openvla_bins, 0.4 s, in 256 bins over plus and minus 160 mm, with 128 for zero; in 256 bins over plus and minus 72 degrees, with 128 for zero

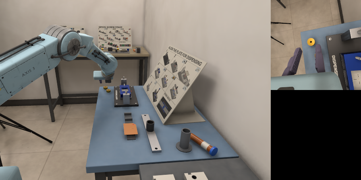R -156 -52 1083, -10 42 90, 99 -3 13, 37. Camera 436, 2 -92 -39

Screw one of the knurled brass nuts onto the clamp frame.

127 139 134 129 128 128 131
